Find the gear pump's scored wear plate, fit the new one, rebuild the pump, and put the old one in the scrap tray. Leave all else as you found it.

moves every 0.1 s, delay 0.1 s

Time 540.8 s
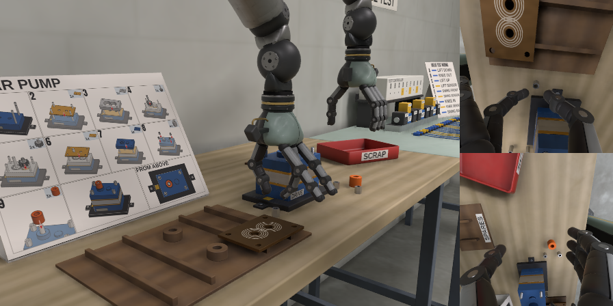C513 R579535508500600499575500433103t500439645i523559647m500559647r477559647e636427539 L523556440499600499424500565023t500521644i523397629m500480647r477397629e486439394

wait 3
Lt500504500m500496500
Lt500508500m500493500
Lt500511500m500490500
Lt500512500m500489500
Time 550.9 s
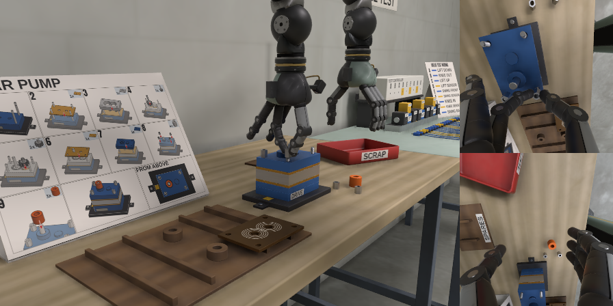C513 R579535508500600499575500433103t500439645i523559647m500559647r477559647e636427539 L532540455501600501553500415007t500514645i523407637m500489647r477398630e490438403

hold
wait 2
L501500499502500500500i500496497r500497497
L501500499504500500500
L500500498506500501500r500497497
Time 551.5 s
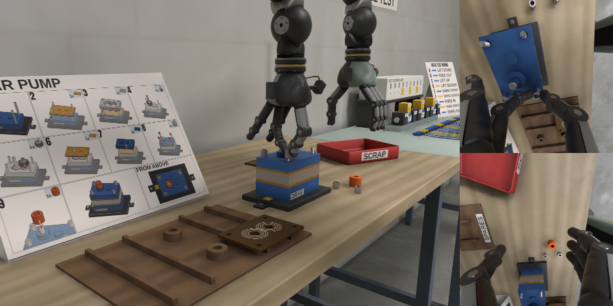C513 R579535508500600499575500433103t500439645i523559647m500559647r477559647e636427539 L532540455501600503553502415007t500514645i523407637m500489647r477397629e489438402

L500501498506500501500i500496497r500497497
L501502498506500501500
L501502498505499500500i500496497r500497497
L501501499504500500500
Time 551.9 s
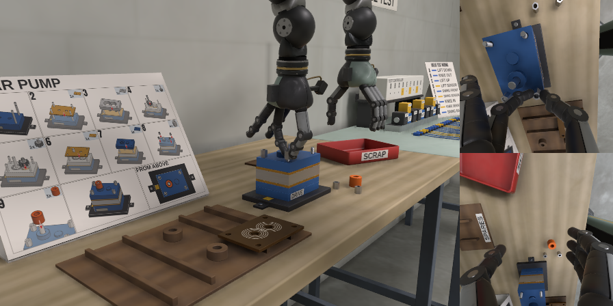C513 R579534508500600499575500433103t500439645i523559647m500559647r477559647e636427539 L532540455500599511553509415007t500514645i523404635m500489647r477396628e487439398

L501501499502502500500
L502501499501509501500e500497501
L502500499500518503500
L502500499500534505500
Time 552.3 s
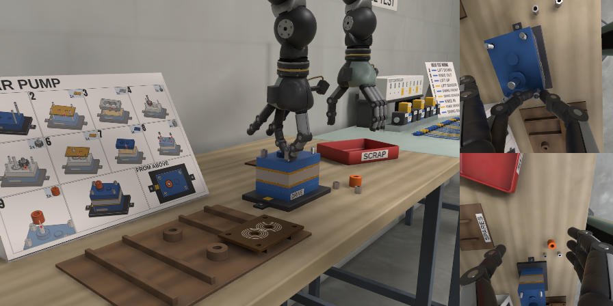C513 R579534508500600499575500433103t500439645i523559647m500559647r477559647e636427539 L532541455500599514545513412007t500513644i523402633m500489647r477395627e487438397

L502500499500548507500e502488508
L502500499499554507500
L502501499499554507500
L502501499500554508500e503487509
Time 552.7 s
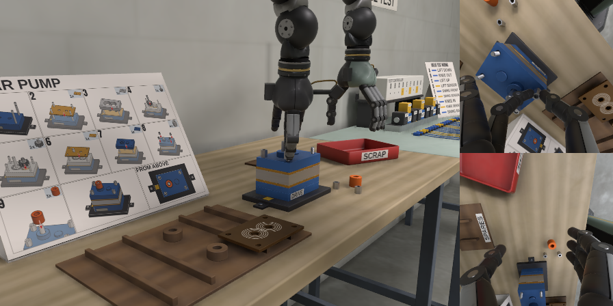C513 R579535508500600499575500433103t500439645i523559647m500559647r477559647e636427539 L531541455500599513475513404007t500514644i523402633m500489647r477395627e487433400

L502501500500555508500
L502501500499554507500e504484511
L502501500499554507500
L501501500499555508500
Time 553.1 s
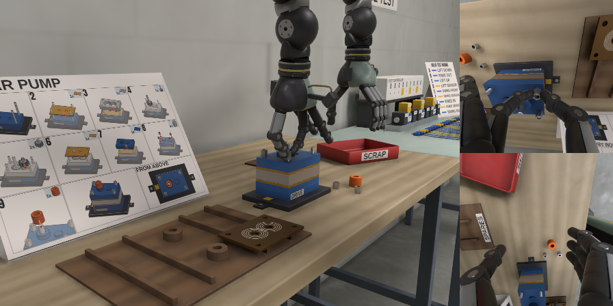C513 R579534508500600499575500433103t500439645i523559647m500559647r477559647e636427539 L531541455499599513412505453007t500514645i523402633m500490646r477395627e489426404

L501500500499554508500e506487512
L501500500499555507500e503493506
L501500500500555507500e500499501
L501500500500556507500e498504499
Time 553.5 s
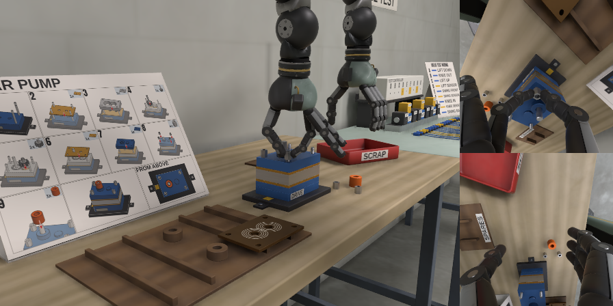C513 R579535508500600499575500433103t500439645i523559647m500559647r477559647e636427539 L531541455499599512406494532007t500515645i523402633m500490646r477395627e490422406

L501501500500555508500e500502500
L501500501500555508500e500502501
L501500501499555508500e501501502
L501500501499554508500e500503501
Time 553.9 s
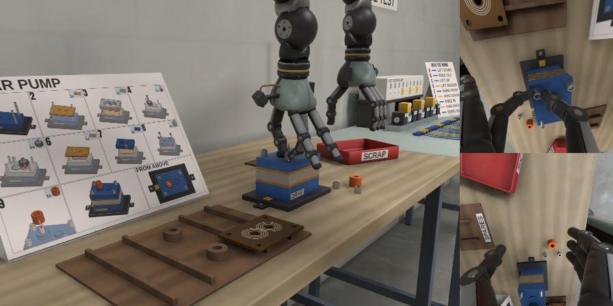C513 R579535508500600499575500433103t500439645i523559647m500559647r477559647e636427539 L531541455498599513461487591007t500515645i523402633m500490646r477395627e490423406

L502500501500555508500e500501500
L502500501500555507500e499502500
L502500501500555507500e500501502
L503500501500554507500e500502501
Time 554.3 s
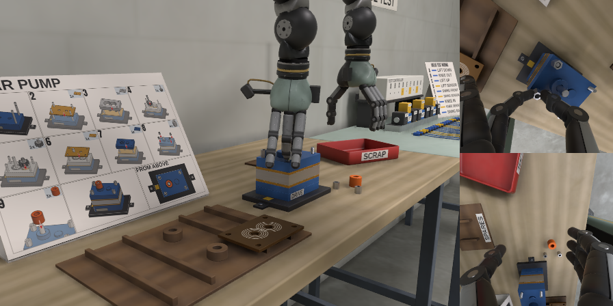C513 R579535508500600499575500433103t500439645i523559647m500559647r477559647e636427539 L531541456498599514542488590007t500515645i523402633m500490646r477395627e490423406

L503500500499554508500e501501502
Re497498500 L503500500499554508500e500503500
L503501500499553507500
L503500500500540505500
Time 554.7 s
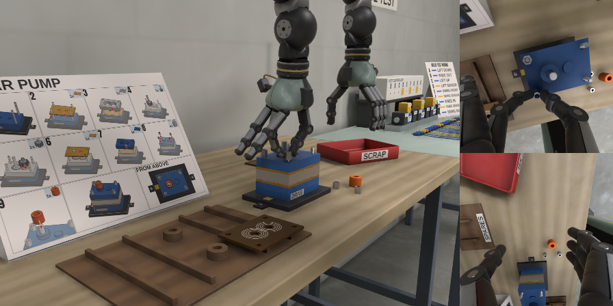C513 R579535508500600499575500433103t500439645i523559647m500559647r477559647e636426539 L532541455498599515595498531007t500514645i523402633m500489646r477395627e490422406

L503500500500525503500
L502500500500512501500
hold
hold
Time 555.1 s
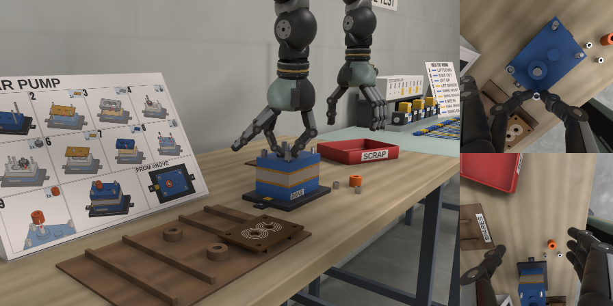C513 R579534508500600499575500433103t500439645i523559647m500559647r477559647e636426539 L532541455499599515600502499007t500514645i523402633m500489646r477395627e491421407

L503500499t500489496i500497498m500518492
Lt500496499i500499499m500506498r500499500
L503500498t500501500i500501500m500501500
L503500498500499500500i500501501m500500499
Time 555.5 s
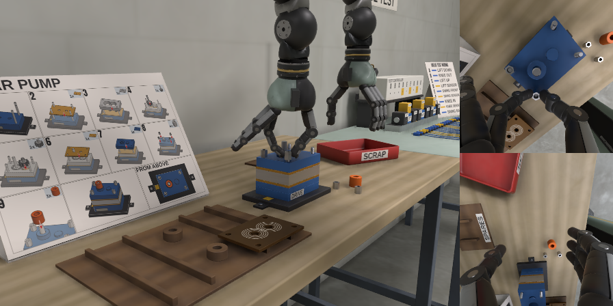C513 R579535508500600499575500433103t500439645i523559647m500559647r477559647e636426539 L532541455499599515600502499010t500514645i523402633m500487647r477395627e491421407

L503500498500494499500t500502500i500501501m500501499r500499500
L502500498500487498500t500502500m500501499
L502500498500470496500t500504500m500500499
L502500499500454493500t500505500i500498499m500497499r500501502
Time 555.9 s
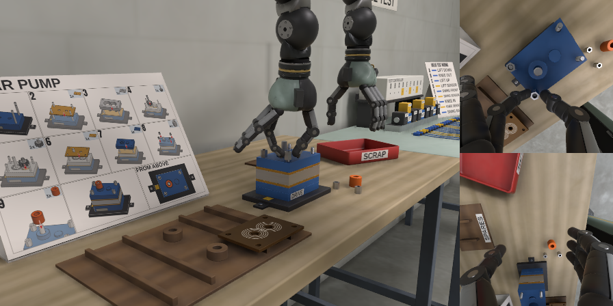C513 R579535508500600499575500433103t500439645i523559647m500559647r477559647e636426539 L533541455498599515597498524015t500516645i523402633m500484647r477394626e490423406

L501499499501448492500i500497497m500497499r500502502
L501499498501445492500i500497497m500498499
L501499498501446493500i500496497m500499500r500502502e498514494
L500500499500446493500t500501500i500496496m500500501r500499499
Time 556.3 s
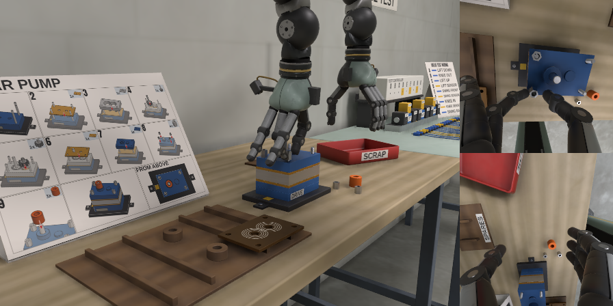C513 R579534508500600499575500433103t500439645i523559647m500559647r477559647e636426539 L533541456498599515549488586022t500520645i523401633m500480646r477398630e488430402

L500500500501446492500
L500500499501446492500i500498498m500501500r500499499
L498499499500446493500e498511494
L499499498500447493500
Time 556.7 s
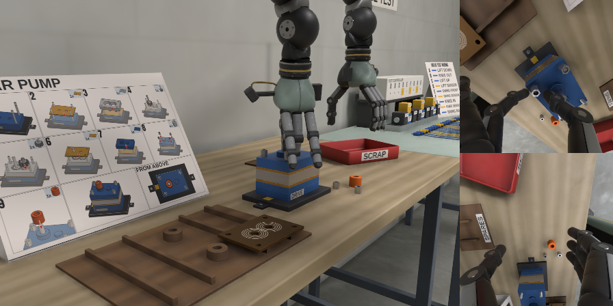C513 R579534508500600499575500433103t500439645i523559647m500559647r477559647e636426539 L532541456498599513469487594022t500520645i523398629m500481647r477399630e487436399

L500499499501445493500
L500500499501446493500
L499500498501445492500r500498498e500510494
L499500498501447492500
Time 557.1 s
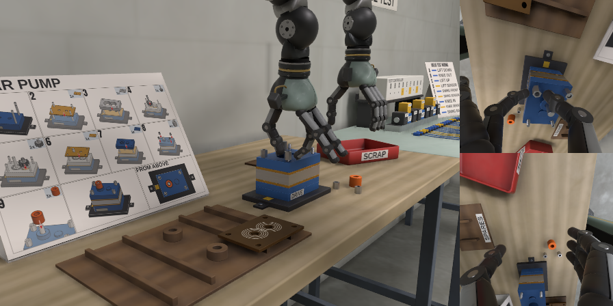C513 R579534508500600499575500433103t500439645i523559647m500559647r477559647e636426539 L531541456499599513409493540022t500520645i523397629m500481646r477399630e487442396

L500499499501446492500
L500499498500446493500
L501499498500446493500
L501499498501446493500e501507497
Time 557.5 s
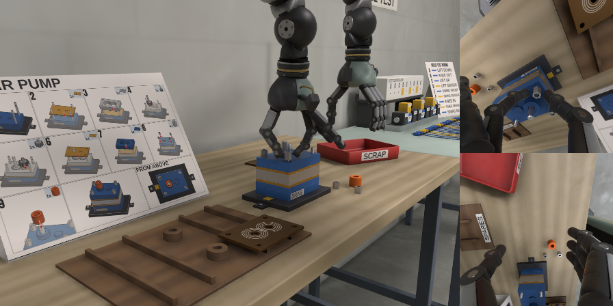C513 R579535508500600499575500433103t500439645i523559647m500559647r477559647e636426539 L531541455499599513409505459022t500520645i523398629m500481646r477399631e487447393

L501497498501446493500e499496501
L501495499501446492500
L501495499501446492500e499495501
L501498499501446492500e499495501
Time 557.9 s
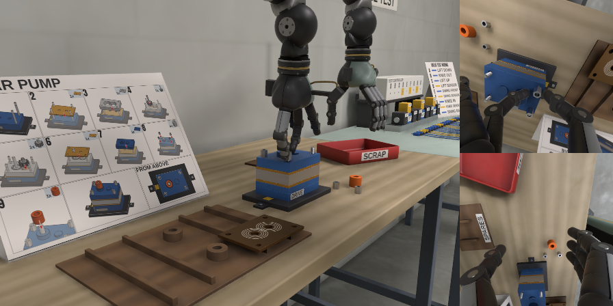C513 R579535508500600499575500433103t500439645i523559647m500559647r477559647e636426539 L531539455500599514469513406022t500520645i523398629m500481646r477399631e487446393

L501501499501445492500
L501504498500448493500
L500503498500463495500
L500503498501480497500
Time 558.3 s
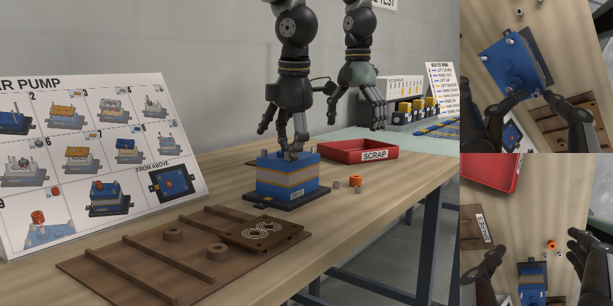C513 R579535508500600499575500433103t500439645i523559647m500559647r477559647e636426539 L532541454500599514540513409021t500520645i523398629m500481646r477399631e487450391

L500501499501491499500
hold
L501499499
hold
L501499499500500500500
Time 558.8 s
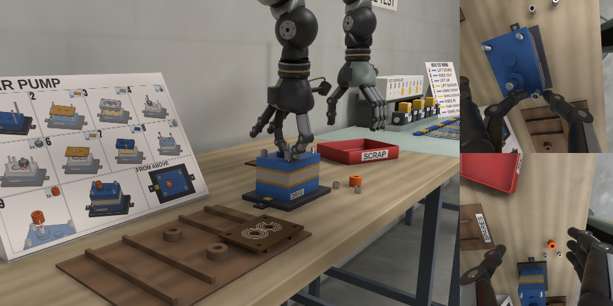C513 R579535508500600499575500433103t500439645i523559647m500559647r477559647e636426539 L532541454500599515547513413021t500520645i523398629m500481646r477399631e488451391

L501499498500497500500
L500499498500495499500
L501499499500495499500
L500498499500495500500
